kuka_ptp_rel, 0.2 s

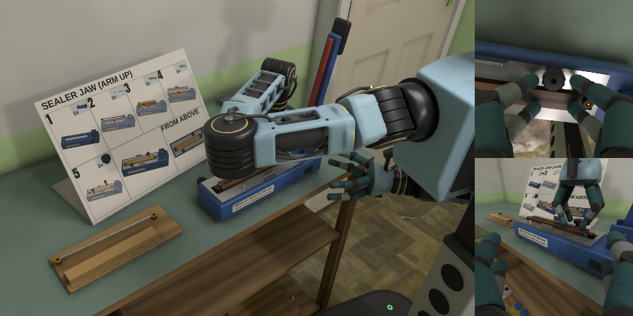R joints -29 11 -66 118 -68 -8 135, 206 196 92, 56 83 -2, 83 -56 1, 112, tips 19 -66 131, 19 66 131, -19 66 131, -19 -66 131. L joints 40 84 -46 133 -97 89 -19, 343 301 86, 0 0 -100, 40 -92 0, 33, tips 18 25 131, 19 -24 131, -19 -23 131, -19 24 131. Torso joints 653. Base. Camera -430 750 757, 71 -33 -62, -39 -92 4

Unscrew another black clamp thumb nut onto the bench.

L: PTP_REL {A1 -0.50, A2 1.59, A3 0.12, A4 -0.09, A5 0.56, A6 -1.07, A7 -19.40}
L: GRIP(32.5)
